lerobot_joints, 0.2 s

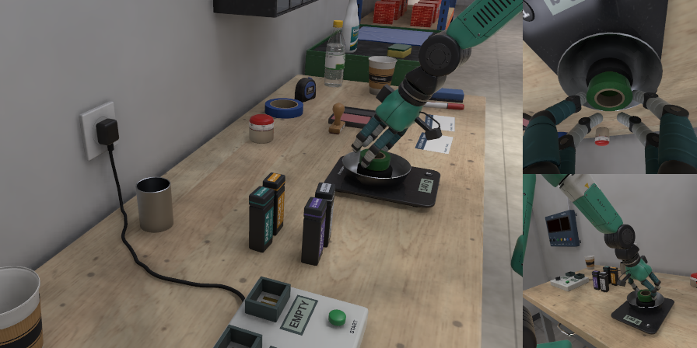R joints 61 10 130 -2 11 -88, 277 -392 74, 23 -42 -88, 88 48 0, 58, tips 18 -37 147, 18 37 147, -18 18 146, -18 -19 146. Torso joints 735. Camera 851 391 484, -35 -82 -44, -92 38 1
{"j1.pos": 60.8, "j2.pos": 10.3, "j3.pos": 129.8, "j4.pos": -1.8, "j5.pos": 11.1, "j6.pos": -87.9, "grip.pos": 46, "thumb_x.pos": 18.4, "thumb_y.pos": -36.9, "thumb_z.pos": 146.6, "index_x.pos": 18.4, "index_y.pos": 37.4, "index_z.pos": 146.7, "middle_x.pos": -18.4, "middle_y.pos": 18.0, "middle_z.pos": 146.3, "ring_x.pos": -18.4, "ring_y.pos": -18.8, "ring_z.pos": 146.1, "t1.pos": 735.3}

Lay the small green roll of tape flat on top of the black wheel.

{"j1.pos": 61.0, "j2.pos": 10.6, "j3.pos": 130.0, "j4.pos": -0.4, "j5.pos": 10.7, "j6.pos": -89.4, "grip.pos": 44, "thumb_x.pos": 18.4, "thumb_y.pos": -35.2, "thumb_z.pos": 146.3, "index_x.pos": 18.4, "index_y.pos": 35.8, "index_z.pos": 146.5, "middle_x.pos": -18.4, "middle_y.pos": 17.6, "middle_z.pos": 146.4, "ring_x.pos": -18.4, "ring_y.pos": -18.9, "ring_z.pos": 146.0, "t1.pos": 735.3}
